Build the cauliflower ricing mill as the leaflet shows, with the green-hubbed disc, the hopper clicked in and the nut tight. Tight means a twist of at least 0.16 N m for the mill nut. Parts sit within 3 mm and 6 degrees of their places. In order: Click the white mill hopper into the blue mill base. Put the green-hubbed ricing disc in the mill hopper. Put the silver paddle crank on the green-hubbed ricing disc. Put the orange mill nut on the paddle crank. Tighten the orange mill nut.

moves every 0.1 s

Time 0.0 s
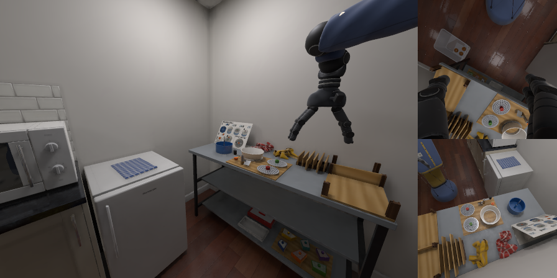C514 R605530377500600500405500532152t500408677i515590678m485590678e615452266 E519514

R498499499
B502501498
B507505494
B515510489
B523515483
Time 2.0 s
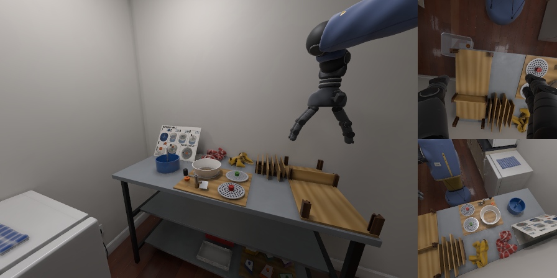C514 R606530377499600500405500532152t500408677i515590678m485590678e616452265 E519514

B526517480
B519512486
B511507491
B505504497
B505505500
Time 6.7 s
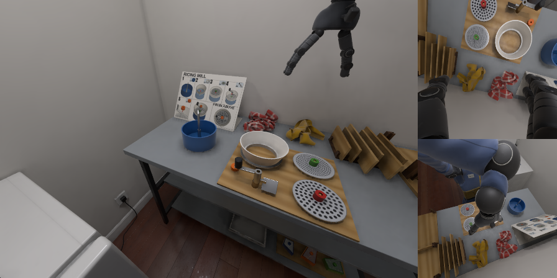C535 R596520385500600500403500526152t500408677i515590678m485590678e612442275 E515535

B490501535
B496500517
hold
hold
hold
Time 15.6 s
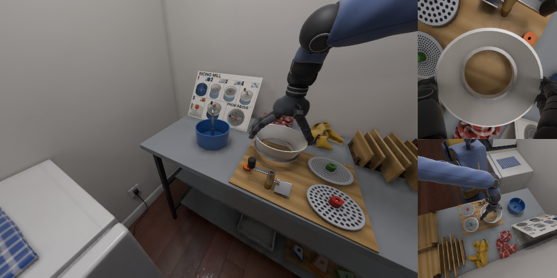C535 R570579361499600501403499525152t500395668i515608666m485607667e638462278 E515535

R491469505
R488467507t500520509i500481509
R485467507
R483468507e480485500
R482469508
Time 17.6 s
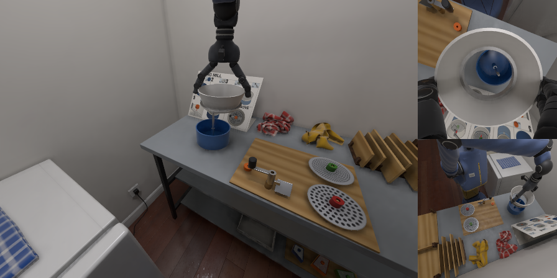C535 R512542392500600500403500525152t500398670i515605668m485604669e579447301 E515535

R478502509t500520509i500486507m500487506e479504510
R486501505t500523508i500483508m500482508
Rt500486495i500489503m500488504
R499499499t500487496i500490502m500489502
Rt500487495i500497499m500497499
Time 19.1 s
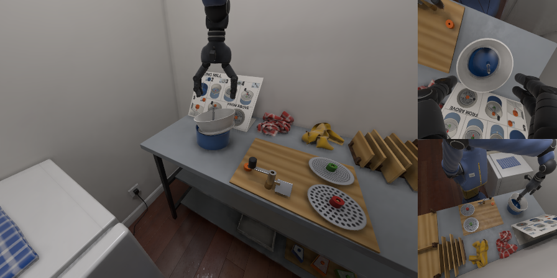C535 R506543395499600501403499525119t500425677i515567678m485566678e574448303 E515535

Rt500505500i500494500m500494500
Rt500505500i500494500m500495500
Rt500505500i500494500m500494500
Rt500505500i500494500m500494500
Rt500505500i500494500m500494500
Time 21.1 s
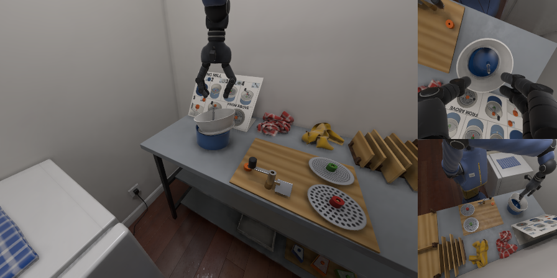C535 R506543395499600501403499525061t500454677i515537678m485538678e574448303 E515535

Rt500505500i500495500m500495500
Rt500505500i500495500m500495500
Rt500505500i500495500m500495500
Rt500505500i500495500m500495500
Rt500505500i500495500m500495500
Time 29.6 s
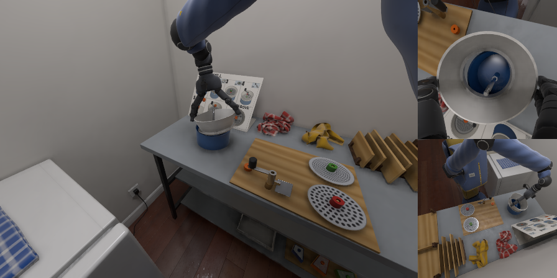C535 R506569393520596481406525524152t500392667i515606669m485606669e544456313 E515535

Rt500511505i500492504m500491504
Rt500519508i500486506m500485506
Rt500520509i500484507m500484507
Rt500520509i500484507m500484507
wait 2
R500498499501500501500
R500497499503500503500
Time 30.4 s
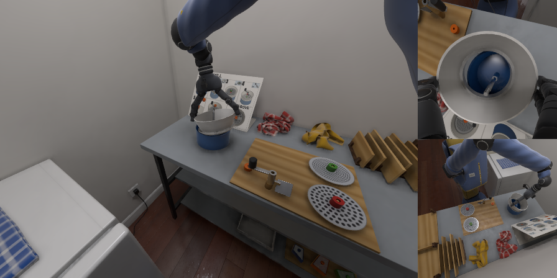C535 R506569393519596482406523524152t500395667i515604669m485604669e545456313 E515535

R501496498504500504500
R501495498504500505500
R500495498505500506500
R499496498505500506500
R499496499506500506500
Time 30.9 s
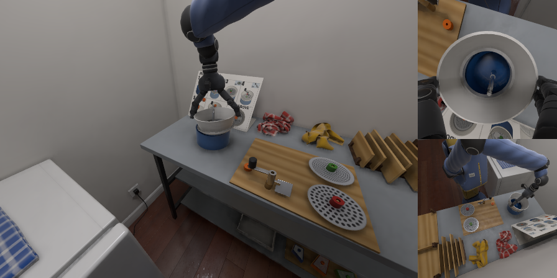C535 R506568393510599490404513525152t500395668i515604669m485604669e561455312 E515535

R497497500506500506500
R497498501505500506500
R495498501505500505500
R495499501504500504500e517503500
R495499501503500504500
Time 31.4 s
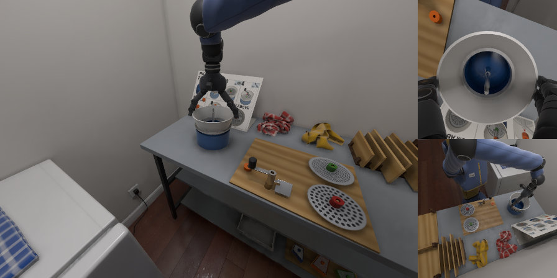C535 R504568394502600499403502526152t500395668i515604669m485604669e575456312 E515535

hold
R499499499501500501500
R499498499
hold
hold
R500498500
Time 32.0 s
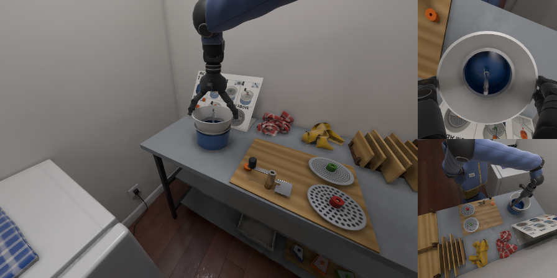C535 R504568394500600500403500526152t500395668i515604669m485604669e577457312 E515535

R501498500
hold
hold
R499500499
R499502499
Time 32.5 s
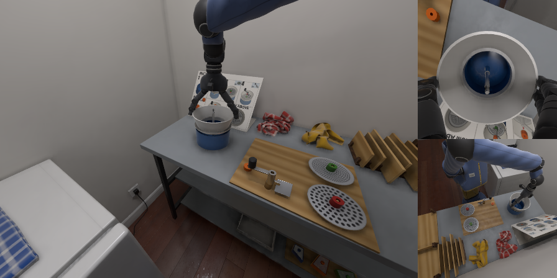C535 R504568394500600500403500526152t500395668i515604669m485604669e578457312 E515535

R499503499
R499503499
R499503499
R498502499
R498502499
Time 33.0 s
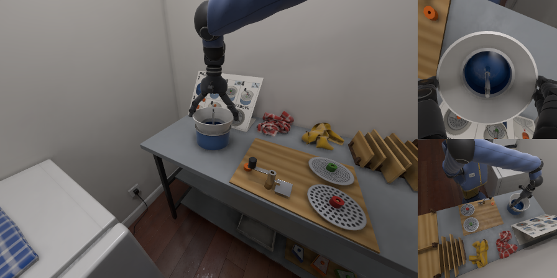C535 R505570394500600500403500526152t500395668i515604669m485604669e578458313 E515535

R498502499
R499501499
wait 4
R499500499
R499502499
R499503499
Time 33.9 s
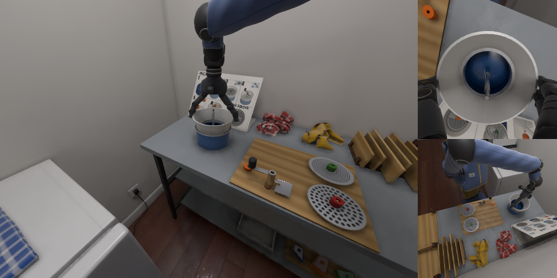C535 R505571394500600500403500526152t500395667i515604669m485604669e579458313 E515535

R500503499
hold
hold
R499504499
R499505499
R499506499
R499507499
R499507499
hold
R499507499
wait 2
R499508499
R499510499
R500511499
R500512499
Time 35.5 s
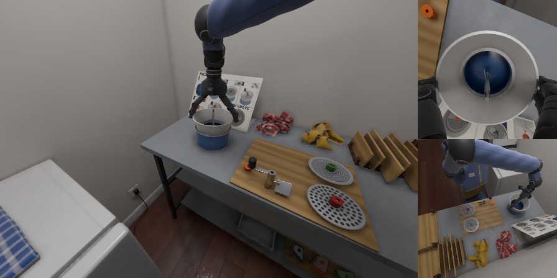C535 R505572395500600500403500526152t500394667i515605669m485604669e579459314 E515535

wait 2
R500508499
R499505499
R499503499
R499500499e496499500
R499499499
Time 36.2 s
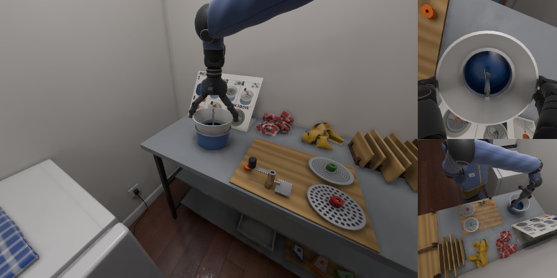C535 R505571395500600500403500526152t500395667i515605669m485604669e579459314 E515535

R500498499
R500497499
R499496499
hold
hold
R499496499
hold
R499495499
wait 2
R499497500t500509505i500492504m500492504
Rt500500499i500500501m500500501
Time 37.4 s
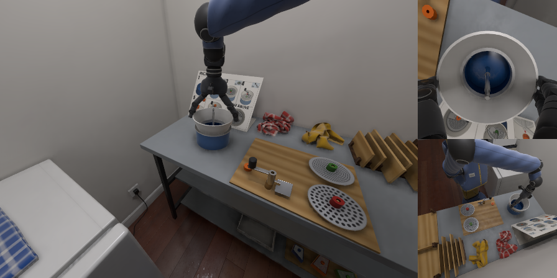C535 R505571394500600500403500526152t500394667i515605669m485604669e579458313 E515535

Rt500499499i500502499m500502499
R499496499t500497498i500503498m500503498
R498494499t500496497i500503496m500503496
R497490499t500491493i500509494m500509494
R498483499t500490492i500510494m500511494
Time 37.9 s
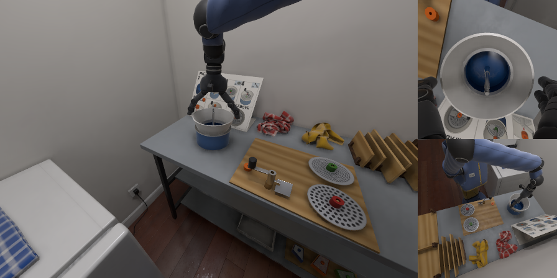C535 R504568394500600500403500526152t500388662i515612664m485611664e578457312 E515535

R499477499t500492493i500509495m500509495
R499473499
R499473499t500498498e489488490
R501474499m500501499
R503477497
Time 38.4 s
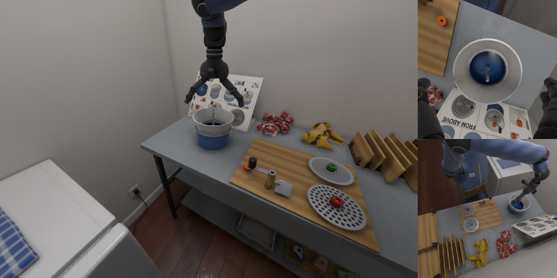C535 R505554394500600500403500526152t500382657i515618660m485618660e575451306 E515535

R503486497
hold
hold
hold
hold
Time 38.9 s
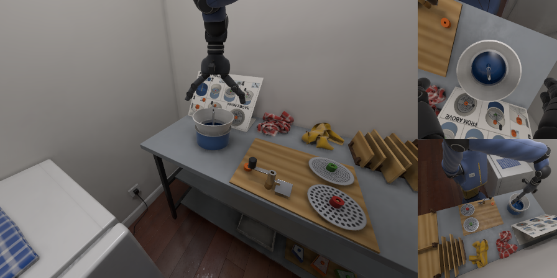C535 R506552394500600500403500526152t500382657i515618660m485618660e575450305 E515535

hold
R508498494t500508508i500491506m500491506
R518497490t500511510i500487508m500487508
R525496487t500512510i500488508m500488508
R528496486t500514510i500491506m500491506
R530496485t500513509i500488509m500488509e527495485
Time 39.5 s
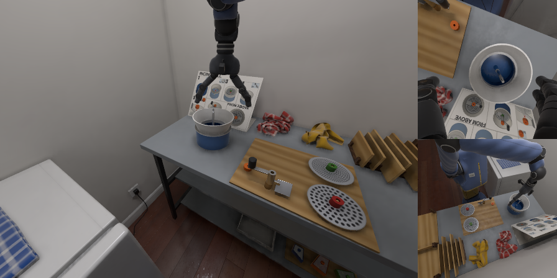C535 R515552389500600500403500526152t500394668i515606669m485606668e585448300 E515535

R533496482t500512508i500488508m500488508
R536496479t500512506i500487508m500487508
R539497478500500500500t500511503i500485504m500485504e535497478
R541498477i500486502m500486502
R542498475i500489501m500489501
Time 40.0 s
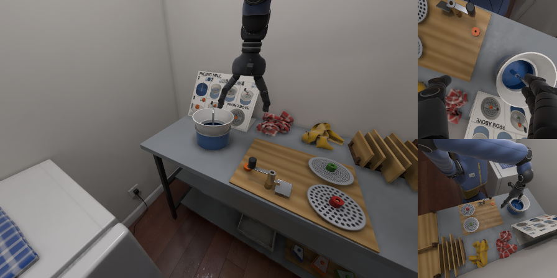C535 R535550379499600501403499526150t500413677i515585678m485585678e603446288 E515535

R544501475i500489500m500488500e536501475
R548504475t500502500i500489500m500488500
R550507475t500510500i500489500m500489500e538504473
R551510475t500511500i500489500m500489500
R550510476t500511500i500489500m500488500e535508472
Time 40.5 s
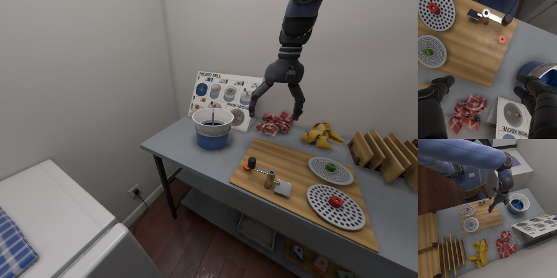C535 R561554366499600501403499526125t500422677i515569678m485569678e624448274 E515535

R550510476t500509500i500489500m500488500
R547510475t500508500i500489500m500488500e539517476
R546512474t500509500i500489500m500488500e544524479
R543513476t500509500i500489500m500495500
R539512478t500510500i500495500m500495500
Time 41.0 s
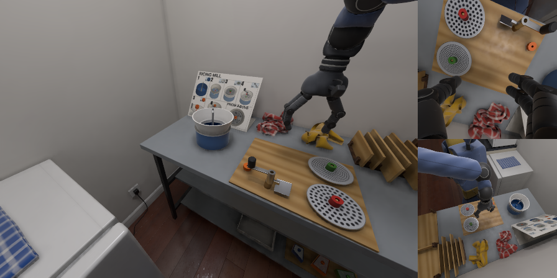C535 R587560353499600501403499526095t500435677i515552678m485551678e645457259 E515535

R535514480t500510500i500496500m500497500
R534517482t500510500e524515481
R532521483t500499500i500499500m500499500
R531523484t500503499i500494499m500494499
R527524485t500503500i500499500m500499500e520518486
